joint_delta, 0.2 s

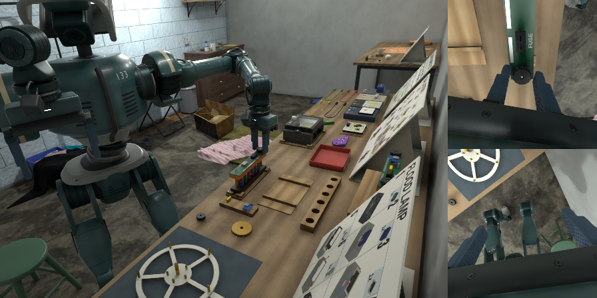R joints -36 142 57 112 -51 81 -122, 379 -161 1083, 0 0 -100, 0 -100 0, 110. L joints 75 97 -81 125 -92 84 124, 307 411 893, 0 0 -100, -100 -9 0, 34. Torso joints 348. Base. Camera 969 -195 1328, -74 51 -44, 59 80 -6

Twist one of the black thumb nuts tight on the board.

R500500498501500498500500 L578498426500494508620468 T501 B500500500
